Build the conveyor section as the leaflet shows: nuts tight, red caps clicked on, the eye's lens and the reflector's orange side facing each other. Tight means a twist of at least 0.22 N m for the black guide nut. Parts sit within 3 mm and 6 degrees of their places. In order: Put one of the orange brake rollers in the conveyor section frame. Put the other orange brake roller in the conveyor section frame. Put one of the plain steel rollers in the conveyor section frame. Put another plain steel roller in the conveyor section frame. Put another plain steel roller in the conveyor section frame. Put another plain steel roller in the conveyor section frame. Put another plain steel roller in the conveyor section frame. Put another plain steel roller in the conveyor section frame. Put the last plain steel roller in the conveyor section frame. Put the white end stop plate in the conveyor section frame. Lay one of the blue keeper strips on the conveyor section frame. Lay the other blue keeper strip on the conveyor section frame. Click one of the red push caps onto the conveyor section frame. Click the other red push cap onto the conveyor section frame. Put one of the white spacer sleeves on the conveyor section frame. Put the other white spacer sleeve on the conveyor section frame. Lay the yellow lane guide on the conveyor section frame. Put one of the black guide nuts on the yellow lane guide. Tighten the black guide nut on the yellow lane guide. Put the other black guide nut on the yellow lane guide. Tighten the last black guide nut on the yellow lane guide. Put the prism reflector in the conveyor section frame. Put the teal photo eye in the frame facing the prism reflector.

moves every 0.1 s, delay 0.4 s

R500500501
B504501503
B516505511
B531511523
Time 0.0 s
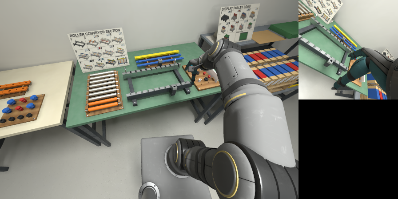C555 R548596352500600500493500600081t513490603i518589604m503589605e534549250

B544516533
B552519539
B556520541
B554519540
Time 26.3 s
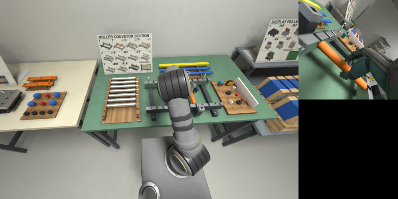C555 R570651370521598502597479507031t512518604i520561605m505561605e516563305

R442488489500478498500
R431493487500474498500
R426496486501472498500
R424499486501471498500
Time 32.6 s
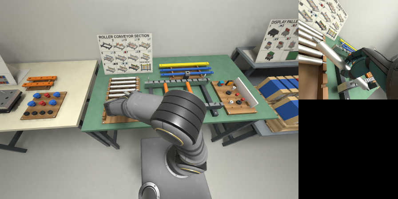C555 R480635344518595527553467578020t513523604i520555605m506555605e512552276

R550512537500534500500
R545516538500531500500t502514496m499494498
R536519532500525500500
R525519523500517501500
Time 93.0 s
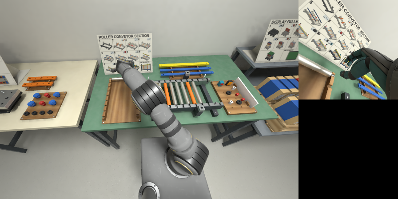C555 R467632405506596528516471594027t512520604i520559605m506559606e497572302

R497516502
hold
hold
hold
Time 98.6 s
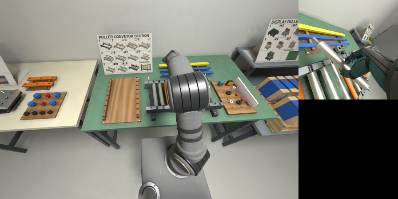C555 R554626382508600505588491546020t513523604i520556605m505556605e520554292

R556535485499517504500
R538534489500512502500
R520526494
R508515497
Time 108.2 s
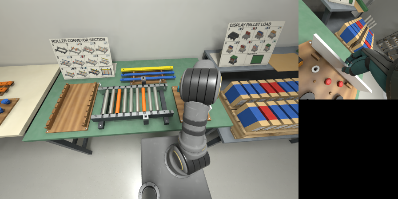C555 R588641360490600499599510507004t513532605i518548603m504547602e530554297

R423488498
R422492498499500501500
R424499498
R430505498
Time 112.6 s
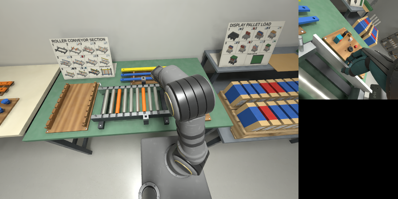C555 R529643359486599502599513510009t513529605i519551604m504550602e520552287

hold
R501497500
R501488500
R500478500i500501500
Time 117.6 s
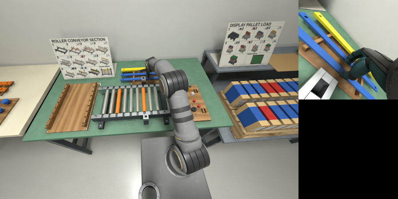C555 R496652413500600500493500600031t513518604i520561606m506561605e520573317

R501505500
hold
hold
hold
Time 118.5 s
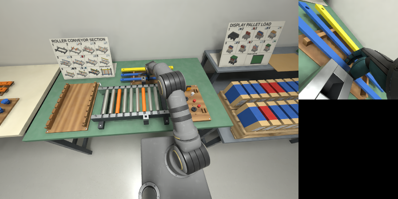C555 R497659413501600500493500600031t513518604i520561606m506561605e518576319

Rt501509498i499494498m500495498
Rt500509498m500494497
Rt499510498m500495498
Ri500495499
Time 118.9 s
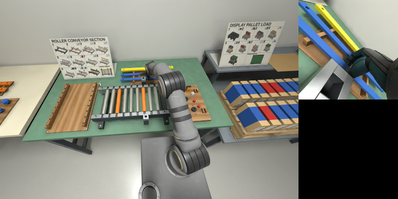C555 R497659413501600500493500600018t513525605i519555605m503555604e518576319

hold
Rt499510498
hold
hold
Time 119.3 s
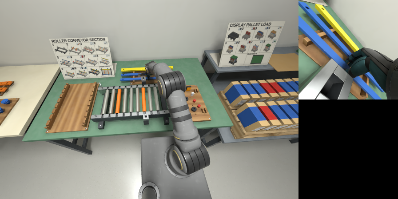C555 R497659413501600500492500600016t513525605i518554604m503554603e518576319

R501492500
R501483500
R501475500
R500470500
R500472500
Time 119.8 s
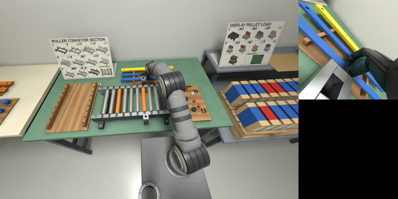C555 R497658413501600500493500600016t512526606i519554605m503554603e518576319

R500475500
R501484500
hold
hold
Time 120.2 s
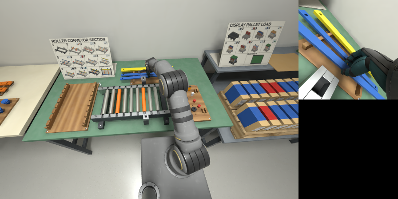C555 R497652412501600500493500600016t511525606i519553605m503554603e519574317

hold
hold
R500487498
R498475493
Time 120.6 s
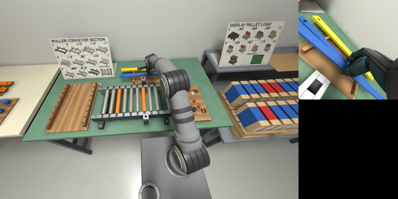C555 R497646413501600500493500600016t511525606i519553605m503554603e520572316

R494461479499500500500
R489456464
R484459448499501500500
R481468436499502500500
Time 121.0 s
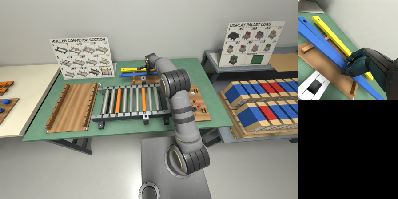C555 R497644412501600500493500600016t511525606i519553605m503554603e520571315

R479480428498502500500
R478489425
R478497424498501499500
R477501424498501499500
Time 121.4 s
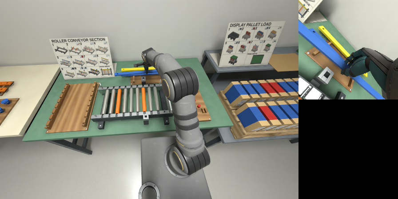C555 R494633403501600499493501600016t511525606i519553605m503554603e520562306

R477506424498502499500
R477509425498502500500
R478513425498502500500
R478515426
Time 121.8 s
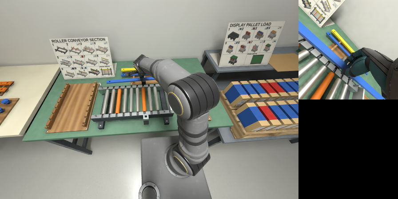C555 R486627379501600498495502600016t511525606i519553605m503554603e522552288

R479518429498501499500
R481519435498501499500
R485520449
R490518464498501500500
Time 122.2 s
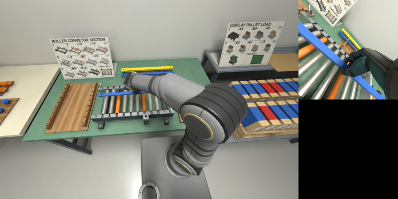C555 R477631351501600497497503600016t511525606i519553605m503554603e527548276

R495512481
hold
R500502498
hold
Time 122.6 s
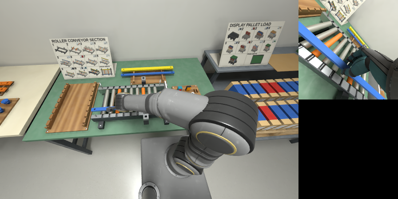C555 R471637331502600496498504600016t511525606i519553605m503554603e530547271

hold
hold
R501501500499500501500
R502504500
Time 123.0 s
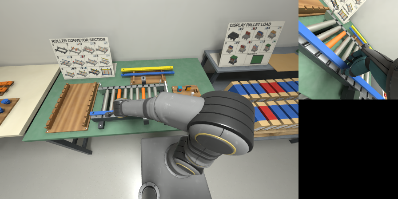C555 R470640327501600494498506600016t511525606i519553605m503554603e529547271

R502508500499500502500
R502510500
R501511501
R501511501
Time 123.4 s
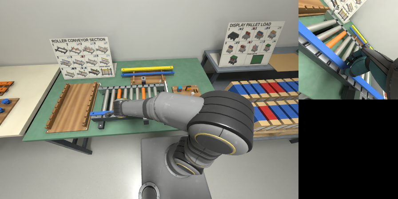C555 R470640327501600494498506600016t511525606i519553605m503554603e529547271

R501511501
R501510500
hold
R501503500
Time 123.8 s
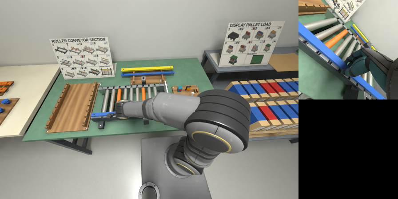C555 R470643327500600493498507600016t511525606i519553605m503554603e528547272

hold
R501500501
hold
hold
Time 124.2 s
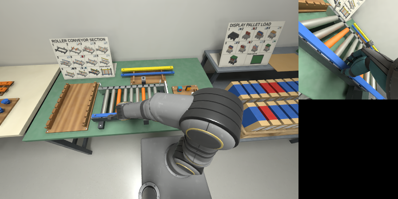C555 R470646327500600493498507600016t511525606i519553605m503554603e526548273

hold
Rt500508498i500497499m500497499
Rt500503500i500499500m500499500
Rt500499500i500501500m500501500
Rt500499500i500501500m500501500
Rt500498500i500502500m500502500
Rt500498500i500503500m500502500
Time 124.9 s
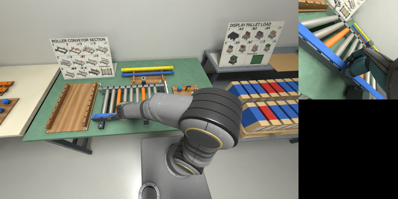C555 R470647327500600493498507600016t511525606i519554605m503554603e525548273

Rt500495499i500505500m500505500
Rt501495499m501504501
Rt501497499i501505501m502503501
Rt501500499m502500501
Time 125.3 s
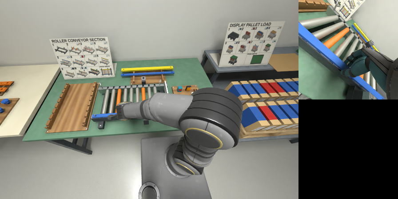C555 R470647327500600493498507600020t511523606i519555605m503556604e525548273

R501499501m501498500
R501491501m501498500
R501482501
R500473500i500499500
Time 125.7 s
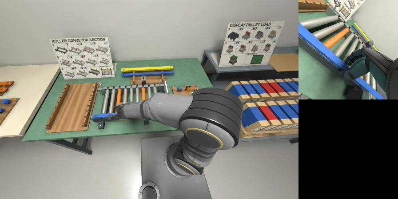C555 R470647327500600493498507600029t512519605i519560605m504560605e525548273

R500471500i500498500
R500479500i500497500
hold
R501496501
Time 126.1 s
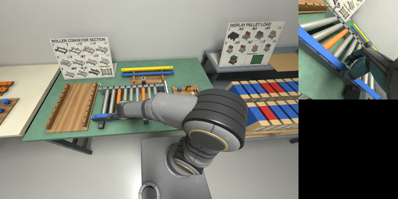C555 R470643327500600493498507600028t512520604i520561606m505558605e527547272

hold
hold
hold
hold
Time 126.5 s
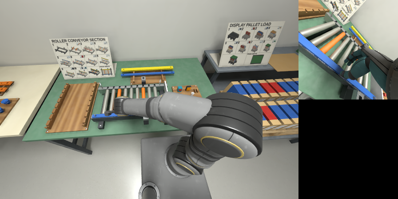C555 R470637327499600493498507600026t512520604i520559606m506558605e531547270

Rt500497500i500503499m500503500
Rt500492500i500509499m500509500
Rt501487500i500514500m500514501
Rt501483500i500517500m500517500
Rt500481500i500518500m500518500
Rt500481499i500515500m500518500
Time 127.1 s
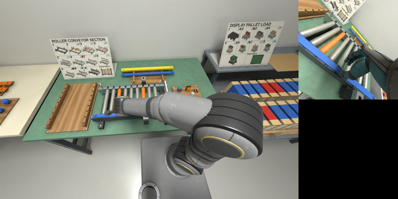C555 R470637327500600493498507600029t512519604i520560605m506560605e531547270

hold
Ri500506499
hold
R501499502t500506501i500497501m500498500
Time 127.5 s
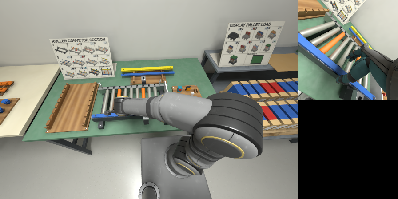C555 R470637327500600493498507600062t513502605i520577605m506577605e531547270

R503493509500499500500t500512501i500490501m500492500
R506487520t500515501i500488501m500489500
R510483538501499500500t500512500i500490500m500489500
R514483555t500511500i500491499m500489500
R517487567502499500500t500513500i500490500m500488500
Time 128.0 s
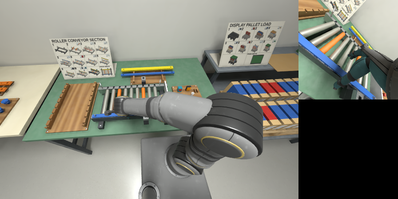C555 R470637327500600493498507600081t513490603i520589604m506589606e531547270

R519490573t500508500i500490500m500488500
R520494575502499500500t500505500m500489500
R521496576502499500500t500503500i500495500m500494500
R521499577502499500500t500501500i500498500m500499500
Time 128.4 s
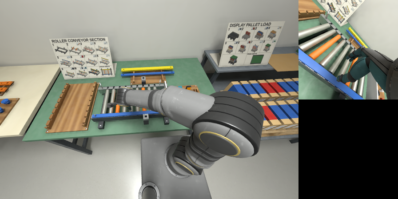C555 R472632337500600494497506600056t513507605i520574606m506576606e531547271

R521501577503499500500t500506499i500496499m500498499
R520504577t500499500i500499500m500499500
R520506576503499501500t500503499i500497499m500496499
R520510576t500499500i500499500m500499500
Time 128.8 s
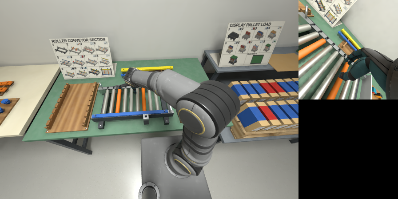C555 R478630358500600495496505600037t513515605i520565606m506564606e524549280

R520513575502498501500
R520518574
R519523572503499501500
R517531564503499501500
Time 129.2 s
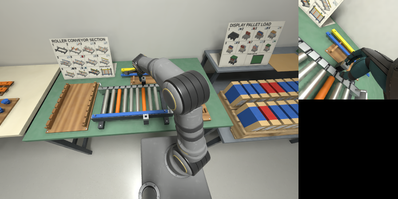C555 R485630386501600497495503600032t513517604i520562605m506561605e519555295

R515537555
R510537538
R506532523
R502521510
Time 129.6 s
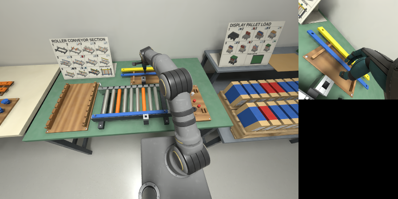C555 R491635411501600498493502600031t513517604i520561605m506561605e519569313

hold
hold
hold
hold
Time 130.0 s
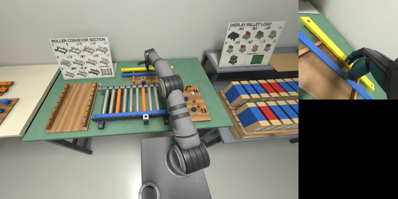C555 R495647425500600499492501600031t513517604i520561605m506561605e520587325

hold
R501505499
R502511499500500499500
R502516499
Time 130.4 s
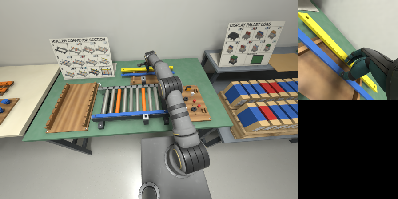C555 R495650426500600500492500600031t513517604i520561605m506561605e520589326

R501518499
R501517499
R501515499
R501510500
hold
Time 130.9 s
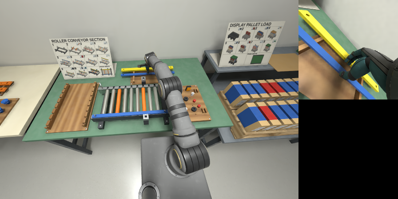C555 R495653426501600500492500600031t513517604i520561605m506561605e520589326

hold
hold
hold
Rt500504501i499497501m498497501
